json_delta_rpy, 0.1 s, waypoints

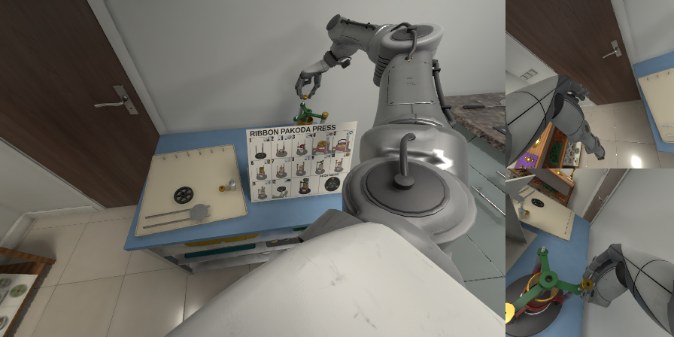R 605 -689 249, 0 1 -100, 69 72 0, 20, tips 15 31 134, 26 67 135, 7 68 135, -12 46 60. L 583 312 465, 0 0 -100, -100 0 0, 104, tips 9 10 133, 25 -112 135, 7 -113 135, -11 -113 131. Base. Head -35 50. Camera 118 -46 641, 52 -36 -77, -57 -82 0

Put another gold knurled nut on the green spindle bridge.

{"right": {"position": {"x": -0.7, "y": 1.4, "z": 0.3}, "grip": 0.06, "thumb": {"thumb_x": 0.5, "thumb_y": 10.4, "thumb_z": -3.1}, "index": {"index_x": -1.8, "index_y": -4.6, "index_z": -1.6}, "middle": {"middle_x": -0.4, "middle_y": -6.7, "middle_z": -2.9}, "ring": {"ring_x": 0.0, "ring_y": 0.0, "ring_z": -0.1}}, "left": {"position": {"x": -0.1, "y": 1.0, "z": -0.2}, "rotation": {"roll": -0.1, "pitch": -0.1, "yaw": 0.0}}, "base": {"forward": 0.0, "left": -0.1, "turn_left": 0.0}, "head": {"pan": 0.9, "tilt": -0.3}}
